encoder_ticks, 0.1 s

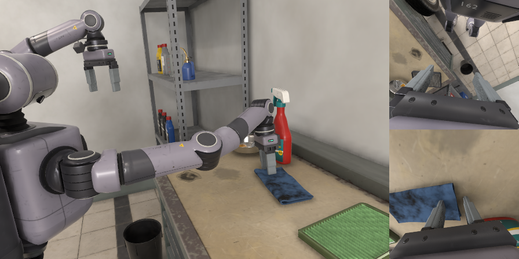R joints 87 47 -61 35 -122 105 -141, 519 -572 17, -8 -12 -99, 83 55 -13, 44. L joints 155 -17 -122 43 -14 110 -126, 335 -63 326, 0 0 -100, 0 100 0, 94. Torso joints 289. Camera -318 -740 421, 85 45 -29, 45 -89 -8
3032,2580,1356,2448,662,3245,448,44,3813,1858,664,2536,1893,3295,619,94,289

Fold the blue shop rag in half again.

3035,2578,1353,2445,661,3248,447,44,3813,1857,664,2535,1893,3295,619,94,289
